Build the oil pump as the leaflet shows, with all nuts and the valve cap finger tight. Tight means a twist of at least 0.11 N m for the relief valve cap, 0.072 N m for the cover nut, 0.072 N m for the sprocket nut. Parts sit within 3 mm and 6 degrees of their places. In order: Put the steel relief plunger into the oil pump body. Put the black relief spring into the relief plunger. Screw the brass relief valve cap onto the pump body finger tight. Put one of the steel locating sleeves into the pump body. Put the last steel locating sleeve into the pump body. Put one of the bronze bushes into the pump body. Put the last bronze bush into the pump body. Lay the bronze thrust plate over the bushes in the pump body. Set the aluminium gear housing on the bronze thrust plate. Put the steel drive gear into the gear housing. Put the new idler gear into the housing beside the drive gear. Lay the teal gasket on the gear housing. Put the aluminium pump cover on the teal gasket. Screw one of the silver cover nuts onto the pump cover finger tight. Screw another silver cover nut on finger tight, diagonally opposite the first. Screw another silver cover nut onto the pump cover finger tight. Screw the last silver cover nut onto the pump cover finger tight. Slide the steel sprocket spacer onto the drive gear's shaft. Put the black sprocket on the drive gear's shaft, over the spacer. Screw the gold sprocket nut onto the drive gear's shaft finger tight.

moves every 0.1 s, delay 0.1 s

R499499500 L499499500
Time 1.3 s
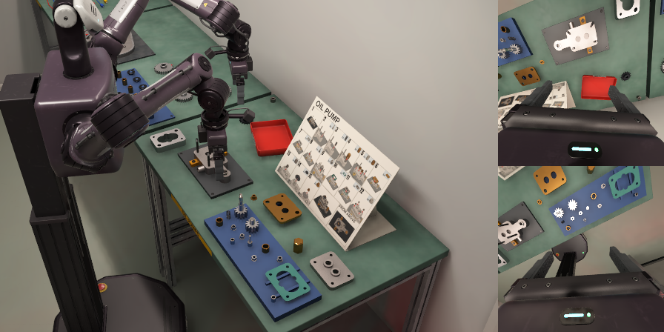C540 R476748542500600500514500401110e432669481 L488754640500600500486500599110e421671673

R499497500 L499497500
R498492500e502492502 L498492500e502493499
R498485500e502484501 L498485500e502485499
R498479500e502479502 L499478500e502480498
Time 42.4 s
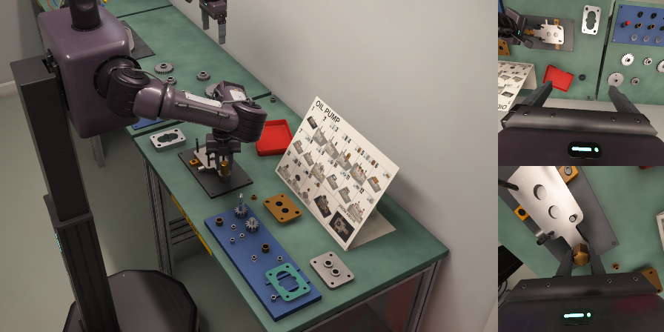C540 R476810612500600500598500480030e494715545 L468725684500600500451500587110e393642691

R499501500500552500500
R499502500500542500510e497507500
R499501499500525500509
hold
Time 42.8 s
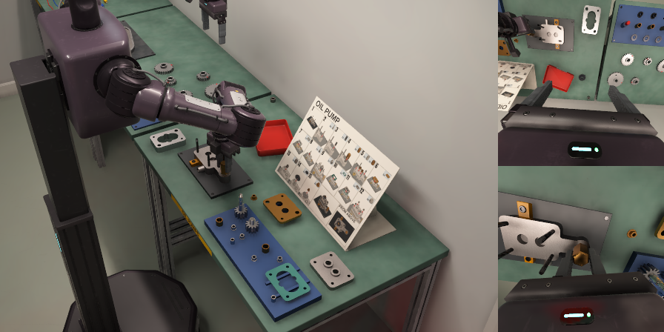C540 R476810612500600500562500422030e493718544 L468724683500600500451500587110e393642691

hold
hold
hold
R499499499500496499500
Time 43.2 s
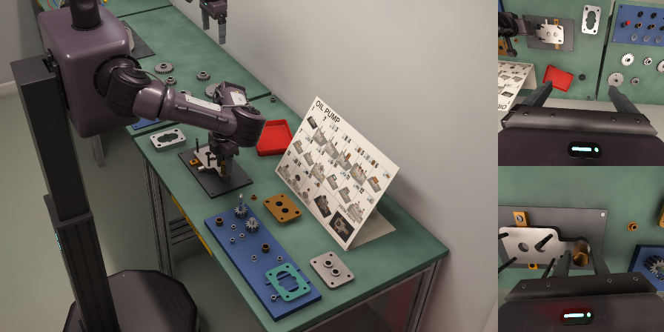C540 R476810612500600500560500420039e493718544 L468725684500600500451500587110e393642691

R500499500500476499500
R500498501500453500500
R500498500500443500500
R499499499500442500500e504486507
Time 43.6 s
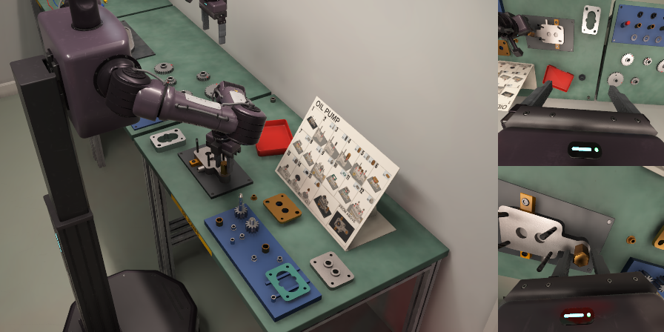C540 R477810612500600500585500447039e494716545 L468725684500600500451500587110e393642691

R500499499500442500500
R499499499500442500500
R499499499500442500500e503486509
R499499499500442500500
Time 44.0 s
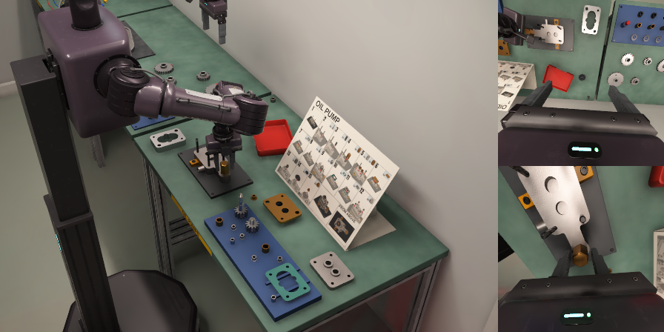C540 R477810612500600500594500533039e496711548 L468725684500600500451500587110e393642691

R499499500500441500500
R499499499500441499500e502484509
R499499499500442499500
R499499499500442500500
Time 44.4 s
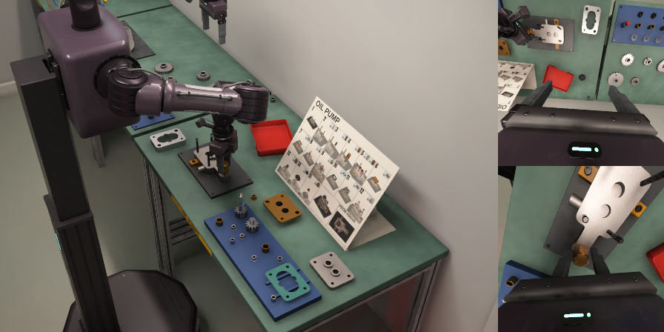C540 R477810612501600500522500598039e497702552 L468725684500600500451500587110e393642691

R499500499500442500500e500484511
R500500499500442500500
R500499499500442500500
R499499500500442500500e499489508
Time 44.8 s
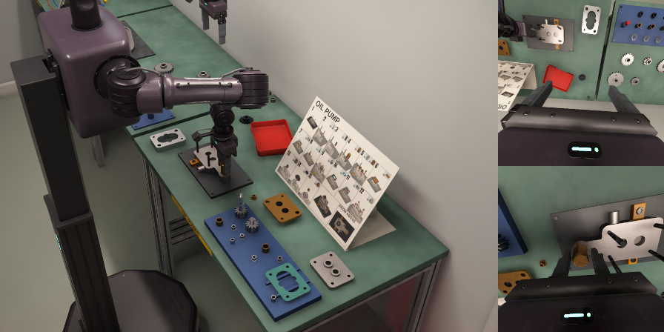C540 R477810612500600500447500585039e497697556 L468725684500600500451500587110e393642691

R499499499500442500500e498494506
R499499499500442500500e500500501 Le504500499
R499500499500441500500e500502499
R500500499500441500500e500500502 Le504501499
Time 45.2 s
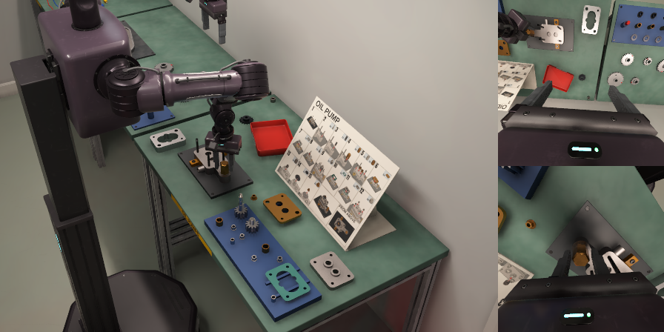C540 R477810612500600500400500500039e497694558 L468725684500600500451500587110e393642691

R500499499500442500500e499499501
R499499499500443500500e500502499 Le503503499
R499499499500450500500e500502499
R499500499500460500461
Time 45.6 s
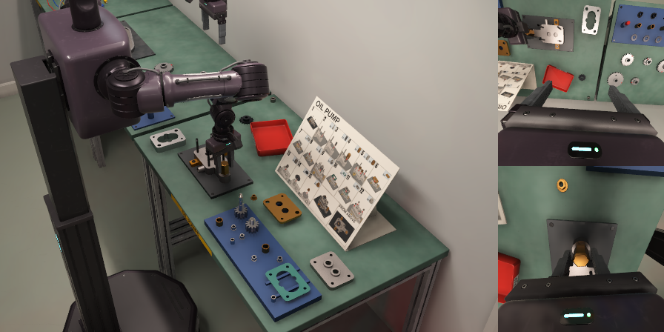C540 R477810612500600500436500423039e497694558 L468725684500600500451500587110e393642691

R499500499500477500500
hold
hold
hold
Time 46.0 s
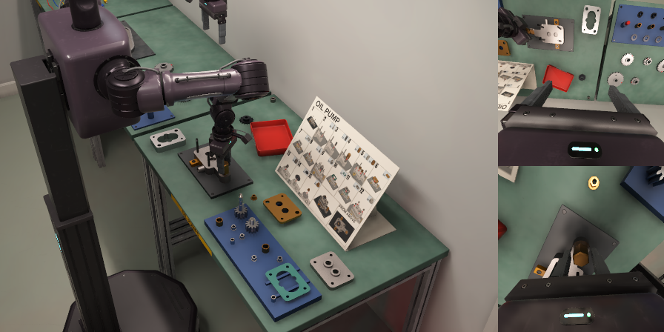C540 R476810612500600500460500408030e496693559 L468725684500600500451500587110e393642691

hold
hold
hold
R500499499500525500500
R500499499500550500500
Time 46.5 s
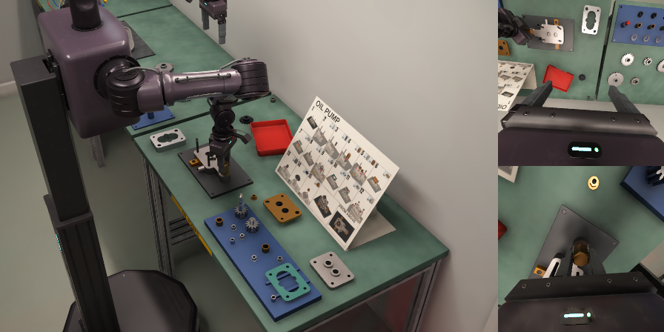C540 R476810612500600500446500416030e497694558 L468725684500600500451500587110e393642691

R500499499500557500500
R499499499500558500500
R499499499500559500500
R499499499500558500500
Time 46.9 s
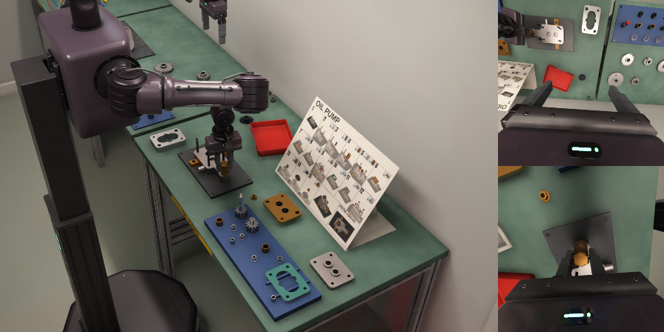C540 R477810612500600500402500478030e497700554 L468725684500600500451500587110e393642691

R499499499500558500500
R499499499500558500500e498513494
R499499499500558500500
R499499499500558500500
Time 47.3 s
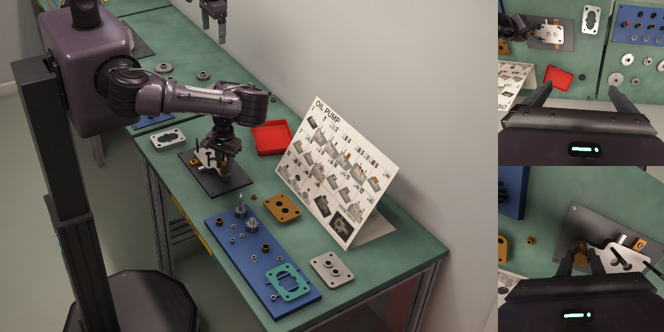C540 R477810612500600500429500571030e496708549 L468725684500600500451500587110e393642691

R499499499500558500500
R499499499500558500500
R499499499500558500500e497511496
R499499499500559500500
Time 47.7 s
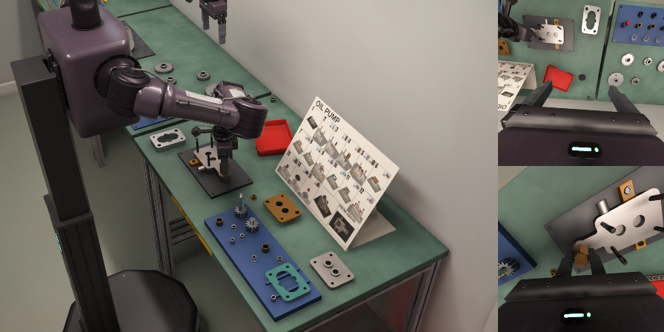C540 R477810612500600500500500600030e495713546 L468725684500600500451500587110e393642691

R499499499500558500500e499503501
R499499500500558500500e500500502
R499499500500559500500e501498502
R499499500500559500500e500500501
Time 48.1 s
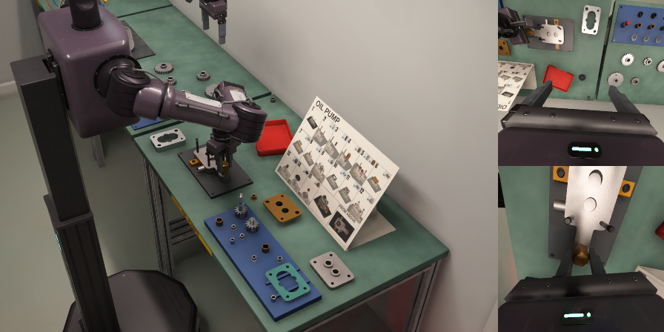C540 R477810612500600500578500562030e494716546 L468725684500600500451500587110e393642691

R499499500500558500500e500499502
R499499500500558500500e500500500
R500499500500558500500e500499502
R500499500500557500500e500501501
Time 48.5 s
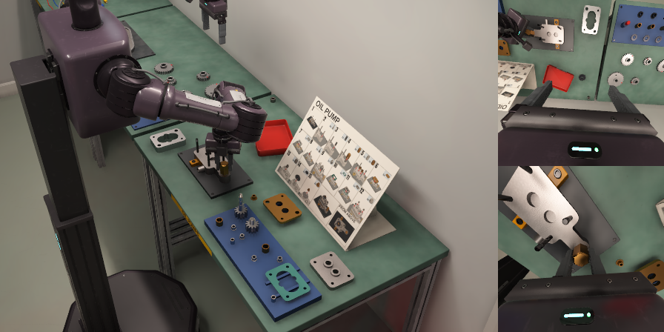C540 R476810612500600500595500468030e494715546 L468725683500600500451500587110e393642691

R500499500500551500500
R500499500500541500510
R500499500500523500509
R500499499500508500500
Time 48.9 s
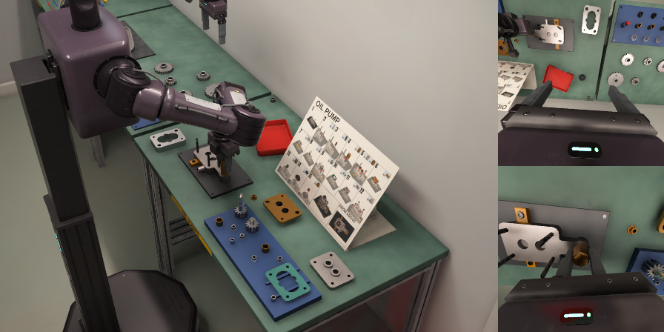C540 R476810612500600500560500420030e493718545 L468725683500600500451500587110e393642691

hold
hold
hold
R499500499500496500500
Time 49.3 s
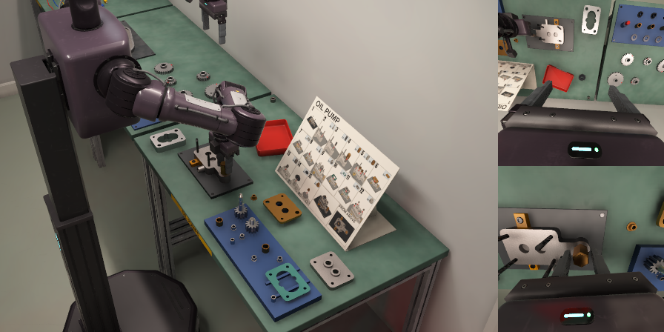C540 R477810612500600500559500419039e493718545 L468725684500600500451500587110e393642691

R498499499500475500500
R498498499500453500500e504487506
R499499500500443499500
R500500500500442499500
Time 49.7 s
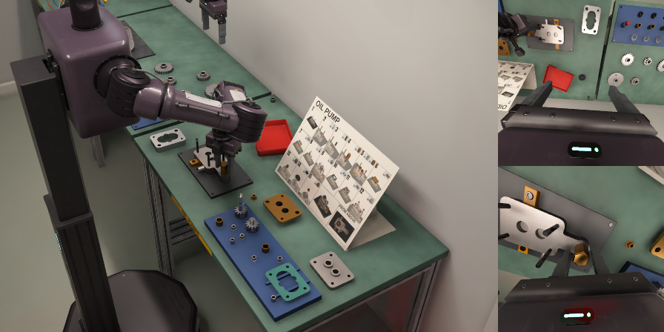C540 R477810612501600500594499466039e495714546 L468724684500600500451500587110e393642691

R499500499500442500500
R499499499500441500500e503486508
R499499499500441500500
R499499499500442500500
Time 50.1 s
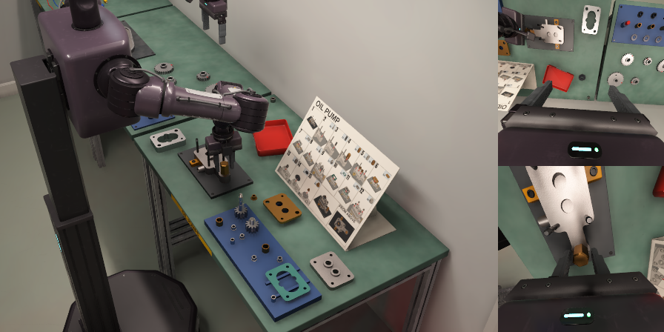C540 R477810612500600500585500553039e496708549 L468725684500600500451500587110e393642691

R499499499500442500500e502484510
R499499499500442500500
R499499499500442500500
R499499499500442500500e500485512
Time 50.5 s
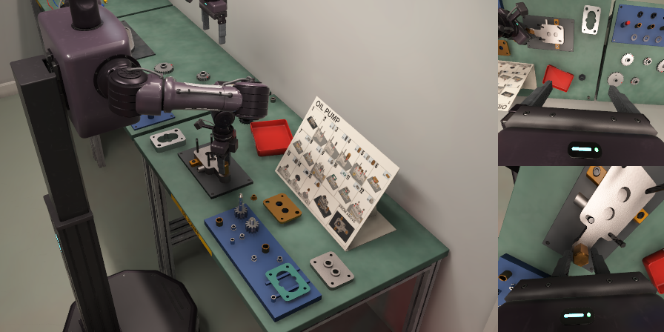C540 R476810612500600500523500597039e497703552 L468725684500600500451500587110e393642691

R500499499500442499500
R499499499500442500500
R499499499500442500500
R500499499500442500500e499490507
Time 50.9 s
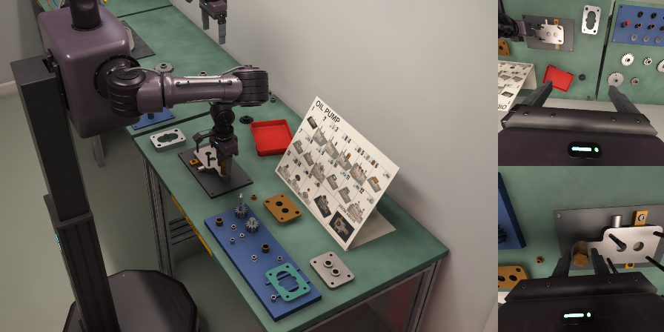C540 R477810612500600500430500571039e497695557 L468725684500600500451500587110e393642691

R499500499500442500500e500499502 Le504502499
R499500499500442500500e500499502 Le504501500
R500499499500442500500e500500501 Le504500500
R499499499500442500500e500501499
